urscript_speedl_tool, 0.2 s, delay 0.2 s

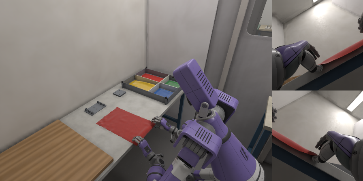R 119 947 1024, -83 32 46, -28 -95 15, 31, tips 15 23 125, 21 69 126, 4 69 125, -12 69 122. L -18 948 843, -66 32 68, 22 95 -23, 32, tips 15 -23 124, 21 -70 125, 4 -69 125, -12 -69 122. Base. Camera 1760, -1 52 85, 100 2 0

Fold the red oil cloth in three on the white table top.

speedl(in_tool([0.000, 0.003, 0.001, 0.03, 0.00, -0.01]), a=5) # right
rq_move(189) # right
set_thumb([-0.002, -0.023, 0.009]) # right
set_index([0.000, 0.021, 0.002]) # right
set_middle([0.000, -0.007, -0.002]) # right
set_ring([0.000, 0.026, -0.001]) # right
speedl(in_tool([-0.001, -0.003, 0.002, -0.02, 0.00, 0.00]), a=5) # left
rq_move(218) # left
set_thumb([0.002, -0.023, -0.008]) # left
set_index([0.002, 0.017, -0.007]) # left
set_middle([0.000, 0.008, -0.003]) # left
set_ring([0.000, 0.003, 0.000]) # left
set_base([0.000, 0.000, 0.00])
